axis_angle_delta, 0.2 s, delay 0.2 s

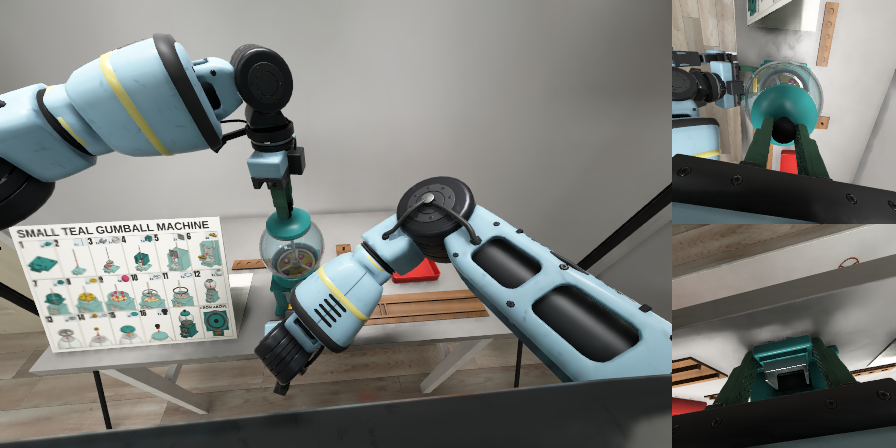R 370 63 19, 57 0 -82, 1 100 0, 64. L 463 63 313, 0 0 -100, 99 -16 0, 26. Base. Camera 113 -7 577, 74 -6 -67, -8 -100 0

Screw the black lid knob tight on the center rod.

right position: 0.0 0.0 0.0; rotation: 0.72 0.59 0.37 0.1; gripper: 5.2
left position: 0.0 0.0 0.0; rotation: 0.00 0.00 -1.00 7.8; gripper: 1.4
base: 0.0 0.0 0.0
